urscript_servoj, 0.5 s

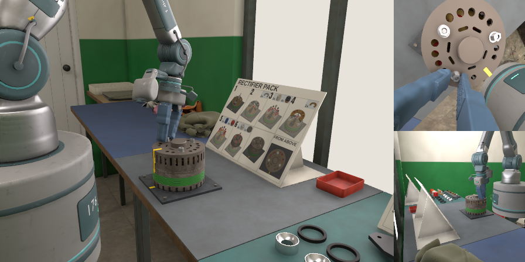R joints -42 30 123 -4 41 -97, 324 246 133, -16 -20 -97, -59 -77 26, 17. Torso joints 255. Camera 328 -631 399, 10 96 -27, 99 -11 0
servoj([-0.7280, 0.5293, 2.1461, -0.0679, 0.7195, -1.6993])
rq_move(207)
set_torso([0.255])

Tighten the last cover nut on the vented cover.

servoj([-0.7709, 0.5150, 2.1774, -0.2005, 0.6843, -1.9096])
